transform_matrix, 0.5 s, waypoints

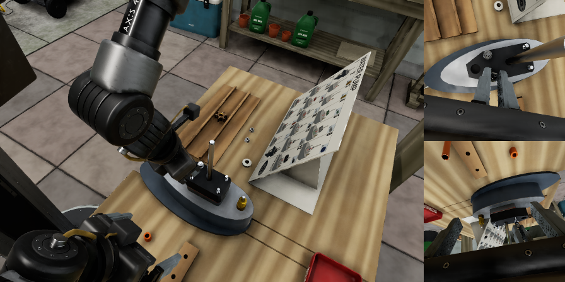R 466 -7 992, 17 56 -81, -96 29 0, 110. L 472 173 968, 25 36 -90, 82 -57 0, 12. Base. Camera 602 -128 1468, -18 61 -77, 94 34 5
right matrix: -0.235 -0.956 0.174 0.466 -0.773 0.293 0.563 -0.007 -0.589 -0.002 -0.808 0.992; gripper: 0.110
left matrix: 0.515 0.819 0.254 0.472 0.737 -0.574 0.358 0.173 0.439 0.003 -0.899 0.968; gripper: 0.012
base: 0.000 0.000 0.000

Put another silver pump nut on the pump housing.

right matrix: -0.236 -0.956 0.174 0.466 -0.773 0.293 0.563 -0.007 -0.589 -0.002 -0.808 0.992
left matrix: 0.200 0.975 0.101 0.474 0.876 -0.224 0.426 0.172 0.438 0.003 -0.899 0.963; gripper: 0.000
